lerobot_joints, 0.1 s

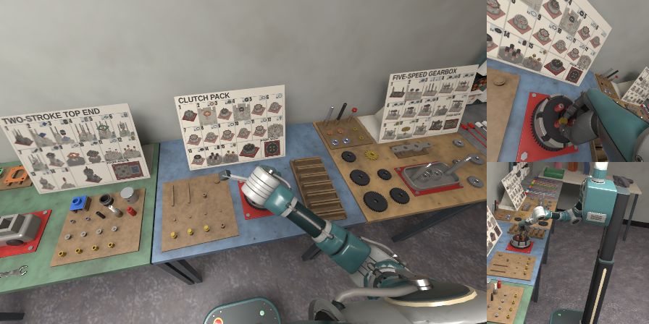R joints 12 29 -37 117 -4 -94 67, 466 -143 903, 0 -1 -100, 88 -47 1, 4, tips 15 34 124, 16 60 127, 6 45 63, -10 42 56, -22 41 51. Torso joints 813. Base. Head -11 53. Camera 126 -16 1526, 59 -11 -80, -19 -98 0
{"j1.pos": 12.1, "j2.pos": 28.9, "j3.pos": -36.6, "j4.pos": 117.3, "j5.pos": -4.4, "j6.pos": -94.3, "j7.pos": 66.6, "grip.pos": 4, "thumb_x.pos": 15.4, "thumb_y.pos": 33.8, "thumb_z.pos": 123.9, "index_x.pos": 15.7, "index_y.pos": 59.6, "index_z.pos": 126.5, "middle_x.pos": 6.3, "middle_y.pos": 45.4, "middle_z.pos": 62.7, "ring_x.pos": -9.6, "ring_y.pos": 41.6, "ring_z.pos": 56.4, "little_x.pos": -21.8, "little_y.pos": 41.4, "little_z.pos": 50.9, "t1.pos": 813.2, "forward.pos": 0.0, "left.pos": 0.0, "turn_left.pos": 0.0, "pan.pos": -11.0, "tilt.pos": 53.0}

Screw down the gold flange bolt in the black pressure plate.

{"j1.pos": 13.0, "j2.pos": 41.2, "j3.pos": -38.0, "j4.pos": 119.3, "j5.pos": 13.1, "j6.pos": -74.9, "j7.pos": 48.5, "grip.pos": 7, "thumb_x.pos": 15.4, "thumb_y.pos": 30.8, "thumb_z.pos": 123.9, "index_x.pos": 15.7, "index_y.pos": 61.6, "index_z.pos": 126.5, "middle_x.pos": 6.3, "middle_y.pos": 45.3, "middle_z.pos": 62.5, "ring_x.pos": -9.7, "ring_y.pos": 41.2, "ring_z.pos": 56.3, "little_x.pos": -21.3, "little_y.pos": 40.7, "little_z.pos": 51.1, "t1.pos": 813.7, "forward.pos": 0.1, "left.pos": 0.0, "turn_left.pos": 0.0, "pan.pos": -11.1, "tilt.pos": 52.9}
